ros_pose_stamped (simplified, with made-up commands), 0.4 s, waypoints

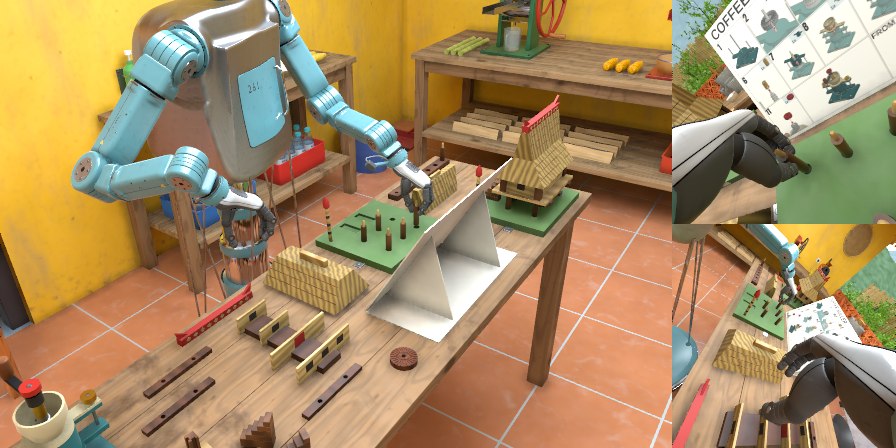R 269 -382 973, 0 0 -100, 65 76 0, 52, tips 15 13 124, 24 80 126, 6 80 125. L 513 92 836, 1 -3 -100, -100 1 -1, 7, tips 15 -36 124, 24 -61 125, 6 -56 125. Base. Camera 894 -1337 1641, -35 79 -50, 93 37 -5
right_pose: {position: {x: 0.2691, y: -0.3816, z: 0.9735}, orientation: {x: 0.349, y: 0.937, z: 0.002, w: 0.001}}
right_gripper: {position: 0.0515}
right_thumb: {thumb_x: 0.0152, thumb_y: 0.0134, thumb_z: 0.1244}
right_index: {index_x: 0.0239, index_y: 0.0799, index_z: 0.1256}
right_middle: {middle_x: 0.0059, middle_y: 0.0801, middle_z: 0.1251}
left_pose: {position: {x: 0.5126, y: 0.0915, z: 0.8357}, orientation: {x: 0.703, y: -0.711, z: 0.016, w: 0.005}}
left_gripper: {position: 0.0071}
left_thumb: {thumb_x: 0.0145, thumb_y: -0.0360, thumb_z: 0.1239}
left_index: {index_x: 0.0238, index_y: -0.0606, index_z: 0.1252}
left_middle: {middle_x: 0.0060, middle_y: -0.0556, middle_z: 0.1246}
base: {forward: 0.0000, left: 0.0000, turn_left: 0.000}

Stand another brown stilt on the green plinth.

right_pose: {position: {x: 0.2692, y: -0.3817, z: 0.9735}, orientation: {x: 0.349, y: 0.937, z: 0.002, w: 0.001}}
right_gripper: {position: 0.0519}
right_thumb: {thumb_x: 0.0153, thumb_y: 0.0131, thumb_z: 0.1244}
right_index: {index_x: 0.0239, index_y: 0.0801, index_z: 0.1256}
left_pose: {position: {x: 0.5118, y: 0.0909, z: 0.8275}, orientation: {x: 0.703, y: -0.711, z: 0.023, w: 0.007}}
left_gripper: {position: 0.0000}
left_thumb: {thumb_x: 0.0155, thumb_y: -0.0440, thumb_z: 0.1219}
left_index: {index_x: 0.0228, index_y: -0.0544, index_z: 0.1233}
left_middle: {middle_x: 0.0060, middle_y: -0.0537, middle_z: 0.1237}
base: {forward: -0.0001, left: 0.0003, turn_left: 0.000}
